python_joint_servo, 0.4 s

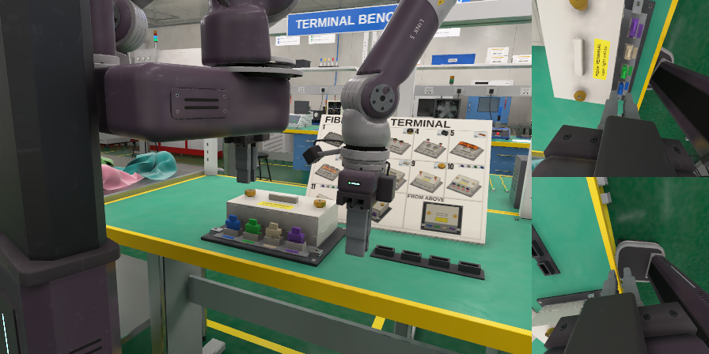R joints 33 46 30 134 -1 -30 42, 203 -280 87, 0 1 -100, -96 -26 0, 14. L joints -45 42 8 137 -2 -6 -28, 241 7 145, 0 0 -100, -96 -26 0, 14. Torso joints 803. Base. Camera -290 -544 308, 72 67 -21, 68 -73 2
right.servo_j([0.574, 0.797, 0.527, 2.347, -0.013, -0.527, 0.740])
right.gripper.move(0.014)
left.servo_j([-0.784, 0.726, 0.137, 2.384, -0.031, -0.109, -0.489])
left.gripper.move(0.014)
torso.move(0.803)
base.move(0.000, 0.000, 0.000)

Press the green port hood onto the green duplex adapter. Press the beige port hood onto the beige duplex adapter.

right.servo_j([0.576, 0.797, 0.526, 2.346, -0.013, -0.526, 0.738])
left.servo_j([-0.713, 0.581, 0.116, 2.487, -0.031, -0.037, -0.559])
